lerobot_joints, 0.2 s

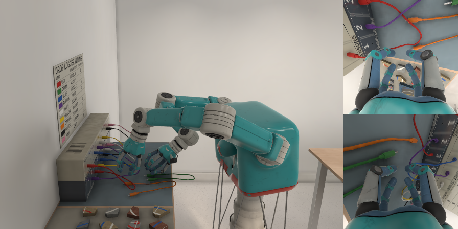R joints 105 21 -85 109 -133 93 -24, 480 39 37, 76 4 -64, 48 -69 54, 29, tips 0 -21 123, 21 0 123, 0 21 123, -21 0 123. L joints 122 54 -104 90 -74 64 -86, 583 171 109, 34 -5 -94, -76 -60 -24, 36, tips 0 25 123, 25 0 123, 0 -25 123, -25 0 123. Torso joints 281. Base. Camera 606 1255 650, -17 -94 -29, -99 17 2
{"right_j1.pos": 104.9, "right_j2.pos": 21.4, "right_j3.pos": -84.8, "right_j4.pos": 109.2, "right_j5.pos": -132.9, "right_j6.pos": 92.5, "right_j7.pos": -24.3, "right_grip.pos": 23, "right_thumb_x.pos": 0.0, "right_thumb_y.pos": -21.1, "right_thumb_z.pos": 123.1, "right_index_x.pos": 21.0, "right_index_y.pos": 0.0, "right_index_z.pos": 123.0, "right_middle_x.pos": 0.0, "right_middle_y.pos": 21.4, "right_middle_z.pos": 123.5, "right_ring_x.pos": -21.4, "right_ring_y.pos": 0.0, "right_ring_z.pos": 123.0, "left_j1.pos": 122.2, "left_j2.pos": 53.8, "left_j3.pos": -104.5, "left_j4.pos": 89.9, "left_j5.pos": -74.5, "left_j6.pos": 64.0, "left_j7.pos": -86.3, "left_grip.pos": 29, "left_thumb_x.pos": 0.0, "left_thumb_y.pos": 24.6, "left_thumb_z.pos": 123.3, "left_index_x.pos": 24.7, "left_index_y.pos": 0.0, "left_index_z.pos": 122.9, "left_middle_x.pos": 0.0, "left_middle_y.pos": -25.0, "left_middle_z.pos": 123.1, "left_ring_x.pos": -25.0, "left_ring_y.pos": 0.0, "left_ring_z.pos": 123.2, "t1.pos": 280.9, "forward.pos": 0.0, "left.pos": 0.0, "turn_left.pos": 0.0}

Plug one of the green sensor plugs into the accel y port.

{"right_j1.pos": 103.7, "right_j2.pos": 20.7, "right_j3.pos": -86.2, "right_j4.pos": 108.4, "right_j5.pos": -134.5, "right_j6.pos": 91.6, "right_j7.pos": -23.7, "right_grip.pos": 23, "right_thumb_x.pos": 0.0, "right_thumb_y.pos": -21.2, "right_thumb_z.pos": 123.1, "right_index_x.pos": 21.6, "right_index_y.pos": 0.0, "right_index_z.pos": 123.2, "right_middle_x.pos": 0.0, "right_middle_y.pos": 21.5, "right_middle_z.pos": 123.4, "right_ring_x.pos": -21.5, "right_ring_y.pos": 0.0, "right_ring_z.pos": 123.0, "left_j1.pos": 122.2, "left_j2.pos": 53.9, "left_j3.pos": -104.5, "left_j4.pos": 89.9, "left_j5.pos": -74.5, "left_j6.pos": 64.0, "left_j7.pos": -86.3, "left_grip.pos": 28, "left_thumb_x.pos": 0.0, "left_thumb_y.pos": 24.8, "left_thumb_z.pos": 122.9, "left_index_x.pos": 24.7, "left_index_y.pos": 0.0, "left_index_z.pos": 122.6, "left_middle_x.pos": 0.0, "left_middle_y.pos": -24.6, "left_middle_z.pos": 122.5, "left_ring_x.pos": -25.4, "left_ring_y.pos": 0.0, "left_ring_z.pos": 123.3, "t1.pos": 280.9, "forward.pos": 0.0, "left.pos": 0.0, "turn_left.pos": 0.0}
